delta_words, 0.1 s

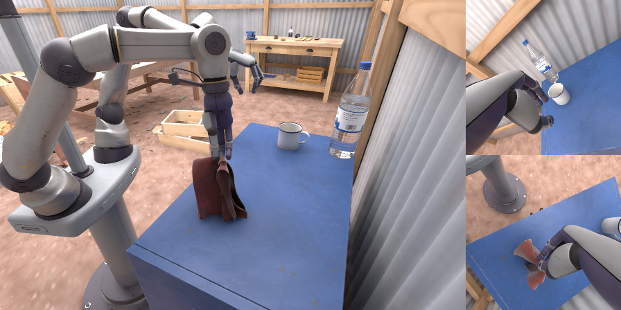R -44 310 476, 7 70 -71, 5 71 70, 0, tips 18 49 134, 23 63 139, 6 60 137, -12 55 134. L 49 258 833, 17 98 -4, -96 17 23, 31, tips 17 -28 137, 25 -75 138, 6 -75 138, -14 -75 134. Camera 463, -1 54 84, 100 2 0

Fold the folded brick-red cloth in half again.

R right 11 down 24 away 31 cw 2t503525488i498479490m500491495r500500500 L away 2 tipaway 0 close 1t500500500i500499500m500499499r500500500
